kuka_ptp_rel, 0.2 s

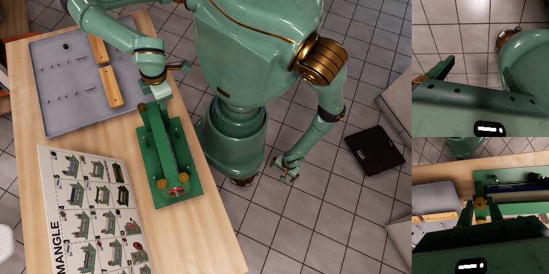R joints 108 28 -86 120 138 -114 -27, 379 -74 1039, 1 0 -100, 39 92 0, 33. L joints -18 20 -17 57 28 -30 14, 75 344 423, 1 0 -100, 0 -100 0, 110. Torso joints 299. Base. Camera 645 316 1765, -32 -26 -91, -64 77 1

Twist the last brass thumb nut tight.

R: PTP_REL {A1 -5.27, A2 -0.82, A3 4.88, A4 -0.25, A5 1.32, A6 -7.10, A7 -19.99}
L: PTP_REL {A1 0.63, A2 -0.14, A3 -0.43, A4 -1.34, A5 0.28, A6 0.71, A7 -0.52}
SET_torso({t1 2.6})
